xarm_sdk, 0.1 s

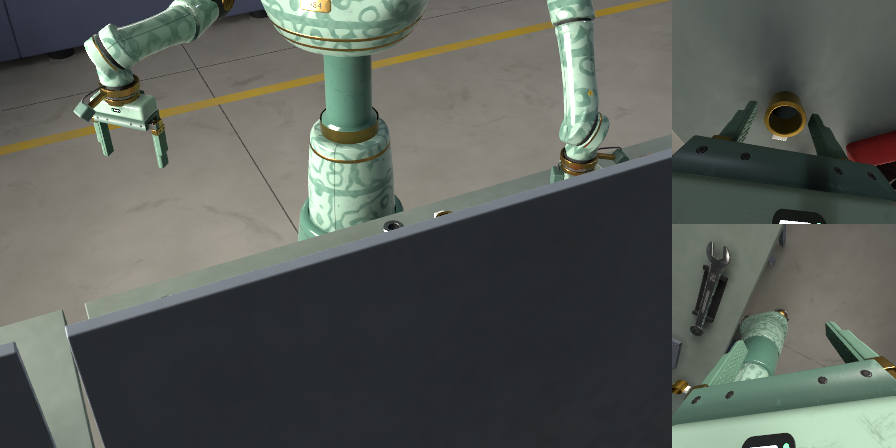R 379 -276 1091, 0 0 -100, 0 -100 0, 110. L 35 485 892, 0 0 -100, 95 30 0, 72. Base. Camera 1418 590 1927, -72 -32 -62, -38 92 -4
right.set_servo_cartesian([379.2, -275.8, 1091.1, -180.0, 0.0, 0.0])
right.set_gripper_position(850)
left.set_servo_cartesian([35.1, 484.9, 891.9, -179.9, 0.1, 107.7])
left.set_gripper_position(559)
base.move(0.0, 0.0, 0.0)

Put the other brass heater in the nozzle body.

right.set_servo_cartesian([378.8, -275.8, 1091.1, -180.0, 0.0, 0.0])
left.set_servo_cartesian([34.8, 485.2, 889.0, -179.9, 0.0, 107.6])
base.move(0.1, 0.1, 0.0)
